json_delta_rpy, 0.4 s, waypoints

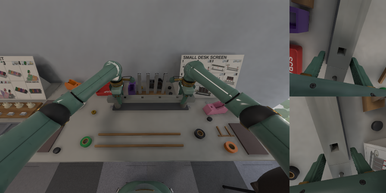R 576 -232 88, 0 0 -100, 100 1 0, 57. L 575 151 89, 0 0 -100, -100 -1 0, 57. Base. Head 0 47. Camera 164 0 548, 68 0 -73, 0 -100 0

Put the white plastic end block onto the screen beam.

{"right": {"position": {"x": -0.8, "y": 1.7, "z": 14.6}, "rotation": {"roll": -0.5, "pitch": -0.1, "yaw": 0.4}}, "left": {"position": {"x": -0.5, "y": 0.2, "z": 12.1}}, "base": {"forward": 0.1, "left": 0.0, "turn_left": 0.0}}
